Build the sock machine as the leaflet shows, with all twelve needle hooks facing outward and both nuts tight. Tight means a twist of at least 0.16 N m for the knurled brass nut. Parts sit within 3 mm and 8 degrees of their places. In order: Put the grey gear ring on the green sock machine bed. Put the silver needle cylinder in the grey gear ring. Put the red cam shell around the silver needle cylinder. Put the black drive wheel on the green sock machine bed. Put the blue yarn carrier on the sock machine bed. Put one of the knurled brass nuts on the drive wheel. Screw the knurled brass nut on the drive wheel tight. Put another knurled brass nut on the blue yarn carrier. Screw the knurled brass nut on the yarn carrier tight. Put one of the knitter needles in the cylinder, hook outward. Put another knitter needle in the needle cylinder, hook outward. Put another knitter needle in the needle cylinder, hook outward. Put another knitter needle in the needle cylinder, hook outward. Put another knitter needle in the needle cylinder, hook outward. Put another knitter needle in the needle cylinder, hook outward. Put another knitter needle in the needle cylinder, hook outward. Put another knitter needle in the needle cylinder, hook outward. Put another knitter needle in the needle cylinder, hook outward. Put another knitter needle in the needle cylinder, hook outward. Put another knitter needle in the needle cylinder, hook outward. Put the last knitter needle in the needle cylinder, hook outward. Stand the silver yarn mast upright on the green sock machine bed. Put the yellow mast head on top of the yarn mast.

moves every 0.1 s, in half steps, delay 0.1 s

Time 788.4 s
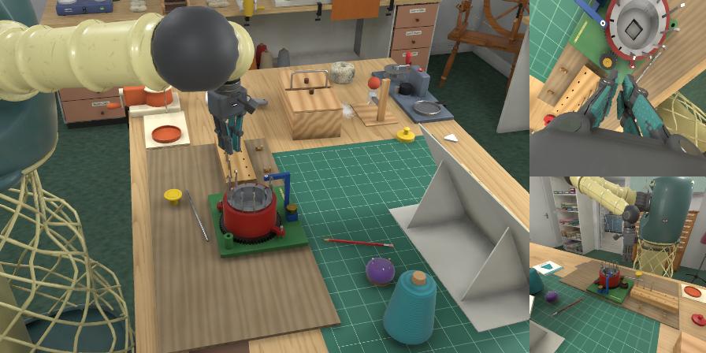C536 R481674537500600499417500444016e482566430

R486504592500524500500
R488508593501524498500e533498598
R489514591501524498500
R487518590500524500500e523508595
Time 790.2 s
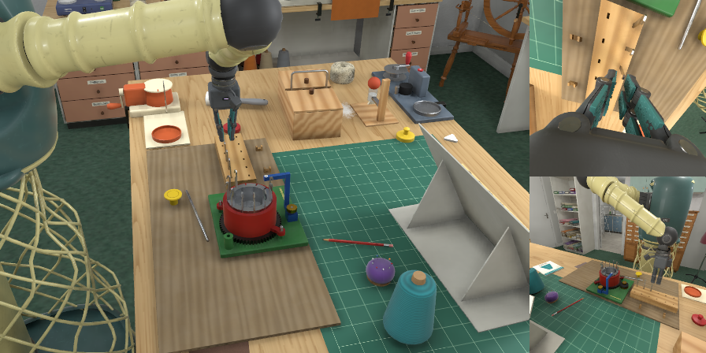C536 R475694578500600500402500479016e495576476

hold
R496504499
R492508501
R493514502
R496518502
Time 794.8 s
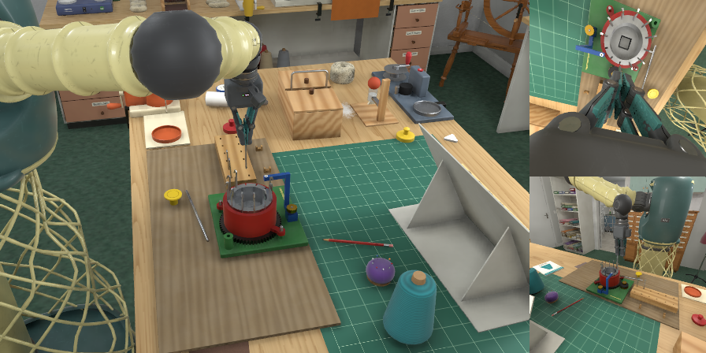C536 R491665526500600500402500478002e474568414

R497522500
R499522502
R502524501
R502524501
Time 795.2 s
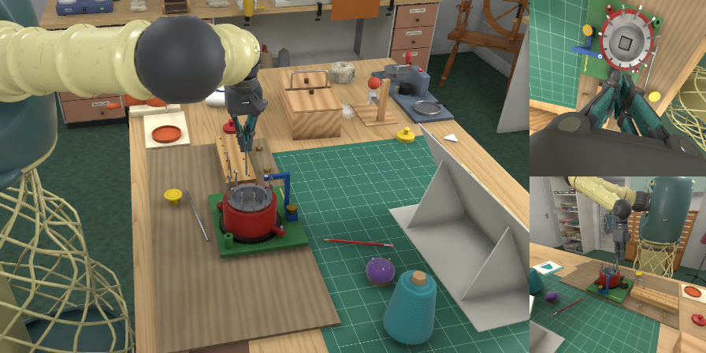C536 R491670526500600500402500478002e475569415

R499524502
R497518500
R497512500e501512498
R499506502
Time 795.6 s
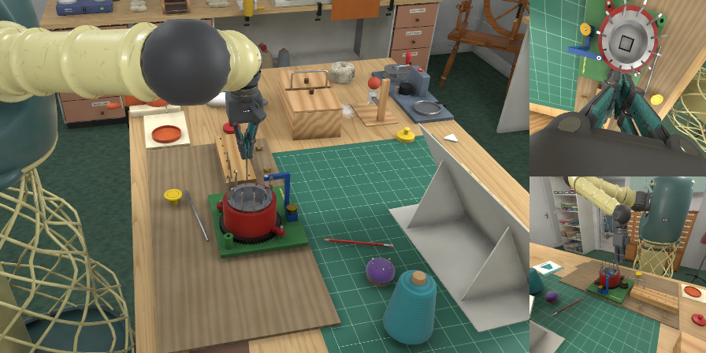C536 R491675526500600500402500478002e476571416

hold
hold
hold
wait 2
R497502500
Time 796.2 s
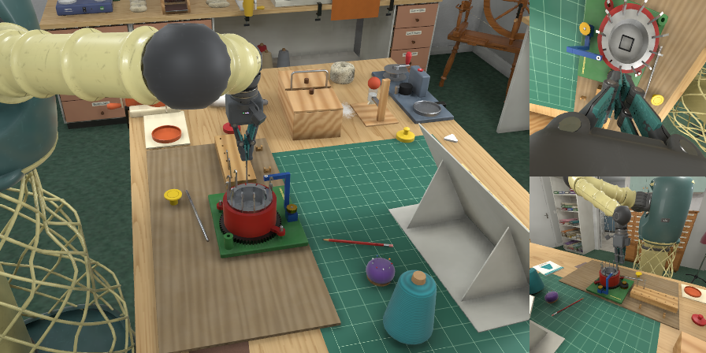C536 R491676526500600500402500478002e476572416

R493504502
hold
hold
hold
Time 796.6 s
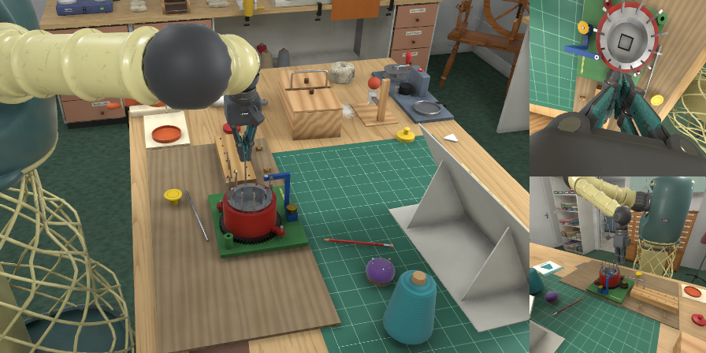C536 R490677526500600500402500479002e477572416

hold
hold
R500500503
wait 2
R500500500
hold
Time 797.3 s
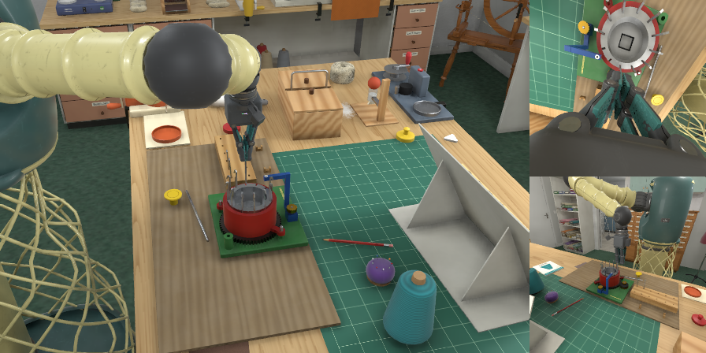C536 R490677526500600500402500478002e477572416

hold
R499502502
R499504502
R499506502
R499506502
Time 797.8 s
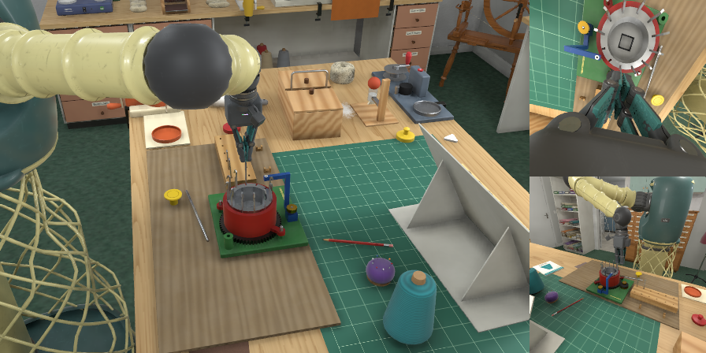C536 R490677526500600500402500479002e477572417

R499504502
hold
hold
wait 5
R499504502
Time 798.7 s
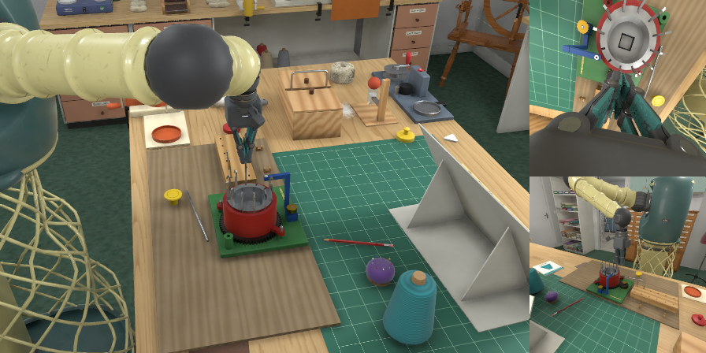C536 R490678526500600500402500479002e477572417

R499512502
R499518502
R499520502
R499520502
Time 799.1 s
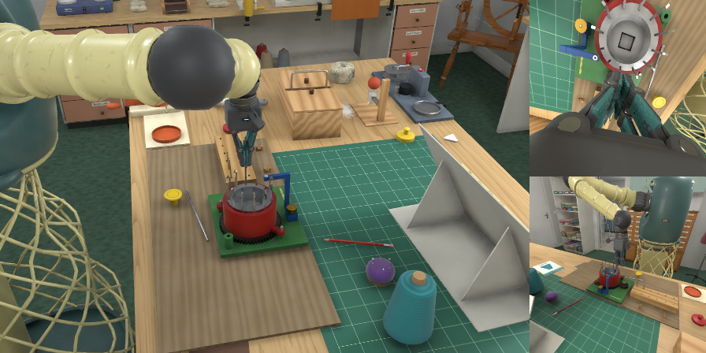C536 R490682527500600500402500479002e478573418

R500520500
R498522499e504514501
R498522499
R500518500
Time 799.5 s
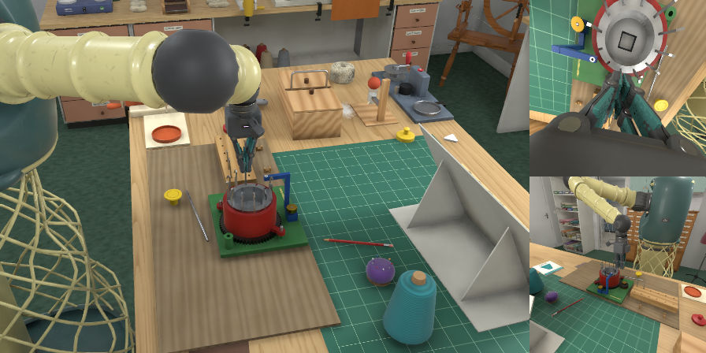C536 R490686526500600500402500478002e479575419

R499512502
R499508502
R499506502
hold
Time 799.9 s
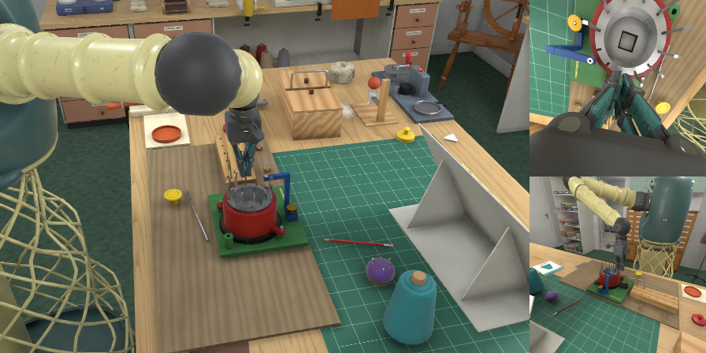C536 R490688527500600500402500478002e480576420

hold
R499502502500500500514
R497502500500500500504
R500500500
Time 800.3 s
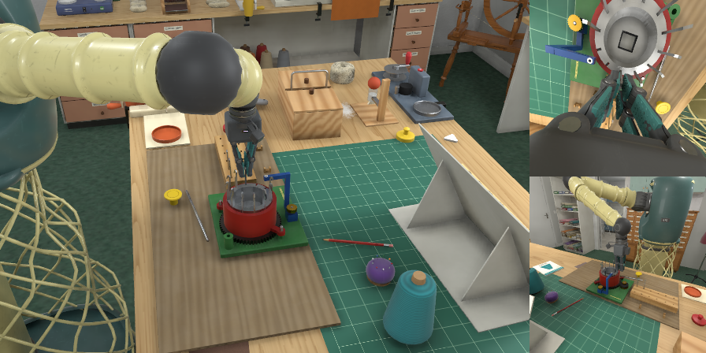C536 R490689527501600500402500478015e480576420

hold
hold
R499498502
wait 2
R499486502
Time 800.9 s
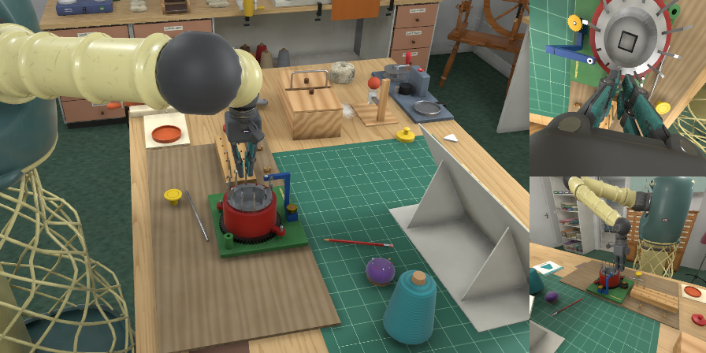C536 R490688526500600500402500478010e480576420

R499470502
R500454500e488488484
R499446502
R494454513
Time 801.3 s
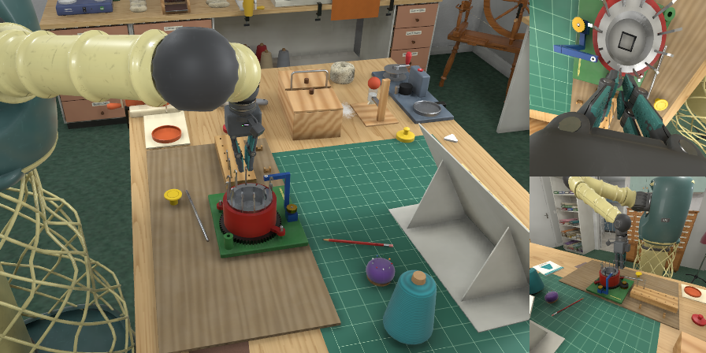C536 R490683527501600500402501478010e478574418

R491464532
R482478556499502502500
R477488575499502502506e533486572
R474500584
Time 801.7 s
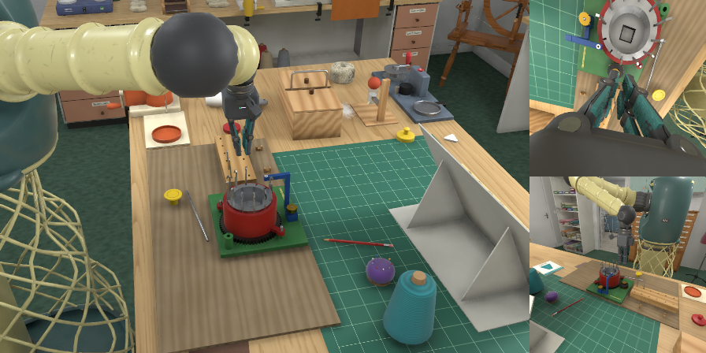C536 R488674535500600500402500479011e482569427

R474508584
R476512582e531500586
R476516582
R474526578
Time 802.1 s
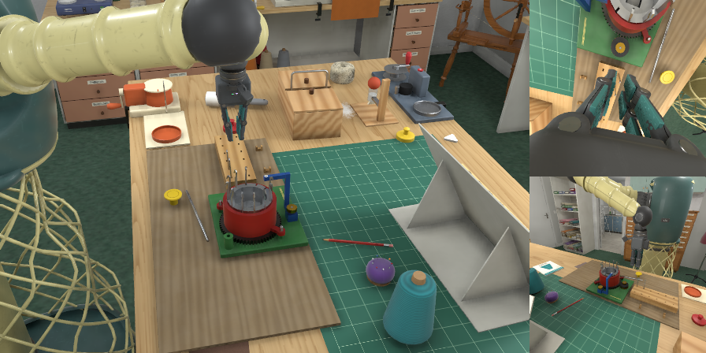C536 R483676551500600499402500479016e487568442

R476536572e524518582
R481552555
R490562536
R495556514e512534526
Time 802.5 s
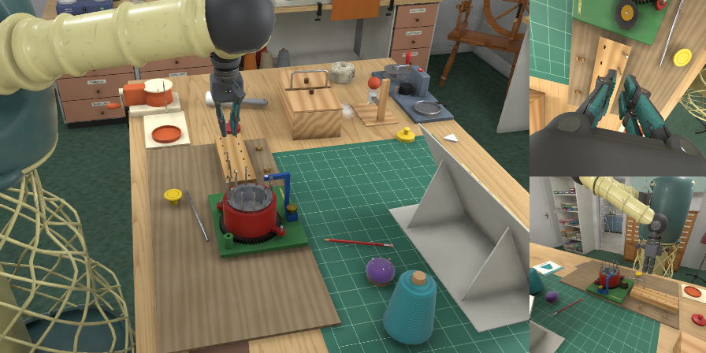C536 R478686567500600499402500479016e493573463

R499544502
R500524497
hold
hold
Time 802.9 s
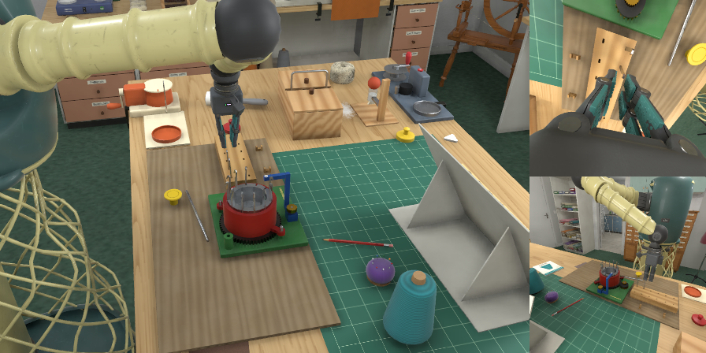C536 R478693568500600499402500479016e494576465

R494504500
R492508501
R493514502
R496518502
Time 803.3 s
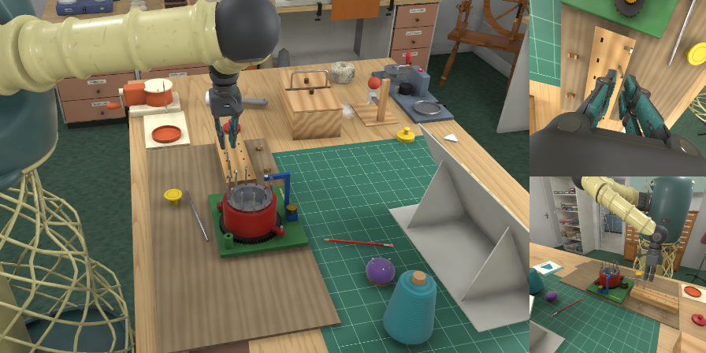C536 R477694568500600500402500479016e494577465

R499524502e503520503
R502528501
R503524500
R501516498
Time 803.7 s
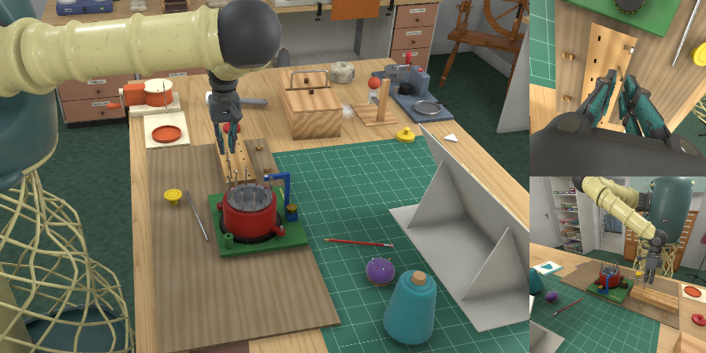C536 R476699568500600499402500479016e495580466

hold
R499502502
hold
R500500500
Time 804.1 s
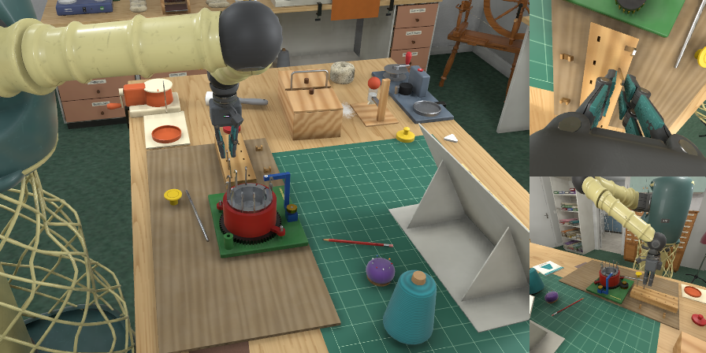C536 R477701568500600500402500479016e495581467

hold
hold
R500498500500500500484
hold
hold
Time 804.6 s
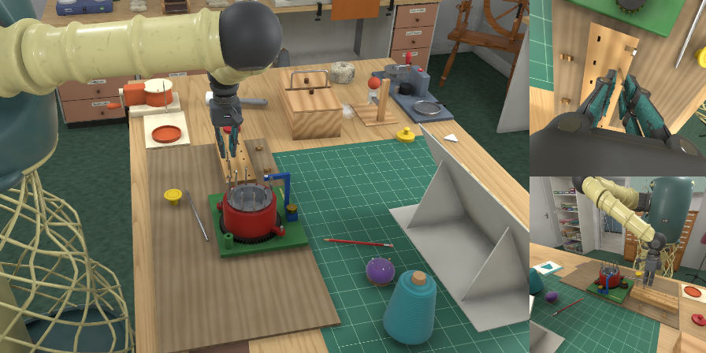C536 R477701568500600500402500479016e495581467

hold
hold
hold
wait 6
R499478502
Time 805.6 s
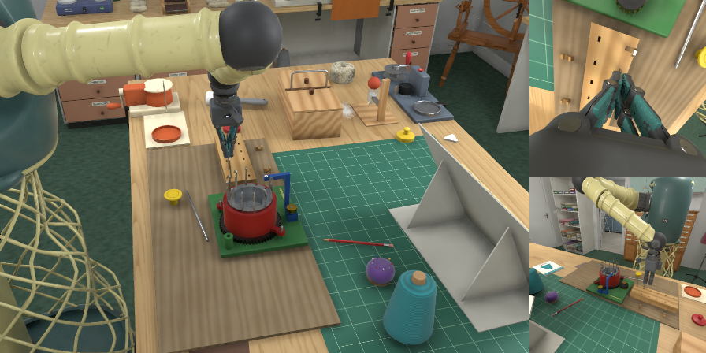C536 R477701568500600500402500479002e495581467

R499454502e496476486
R500430500
R500416500e489452477
R500408500
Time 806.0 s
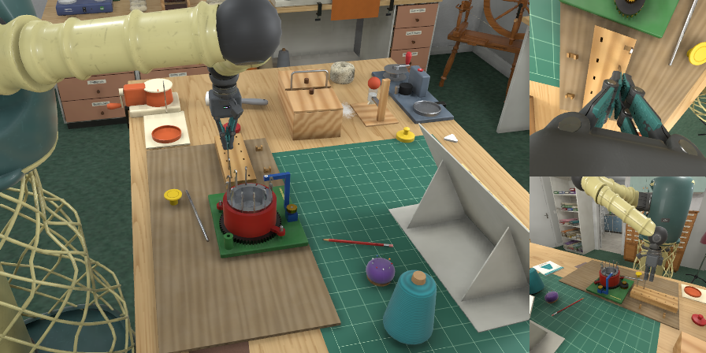C536 R477690568500600500402500479002e494573463

R500410500e484452476
R505418494500504500500
R512430484500512500500e485468463
R522442466499522502500
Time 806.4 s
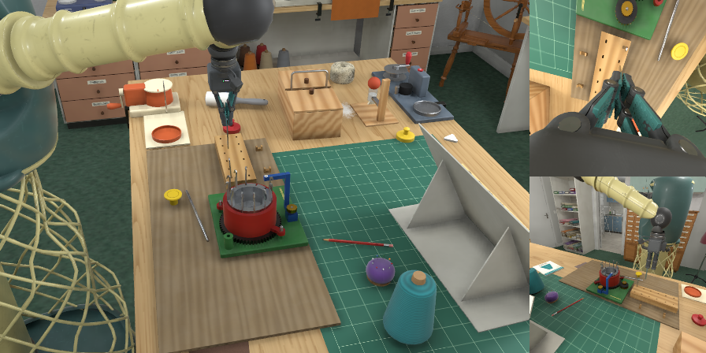C536 R477674567500600500402500480002e491566459

R530456454499530502500
R533466447500534500500e479488436
R535468448500536500500
R536474447500536500500
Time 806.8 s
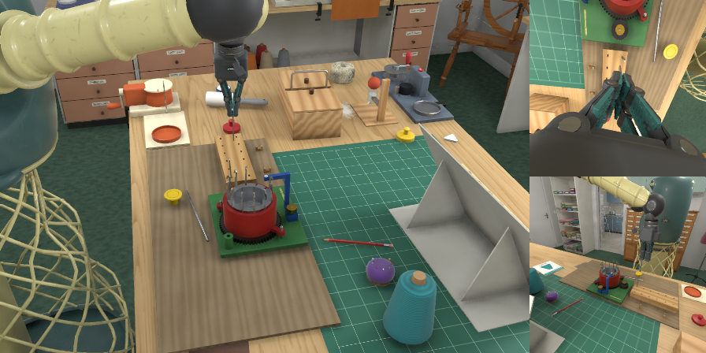C536 R483663558500600500400500501002e487561446

R536480447497534500500e479498445
R533490447497534500500
R535496448498536499500
R536500447498536499500e481508449
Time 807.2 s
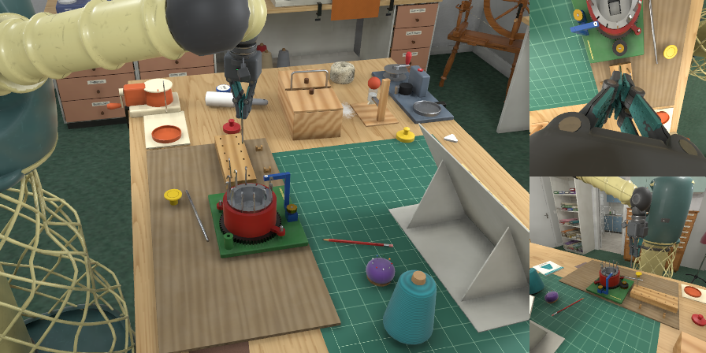C536 R492659545500600500405500530002e481561431

R536500444500534500500
R535500445500534500500
R536498447498536499500
R536500447497536500500e480510459
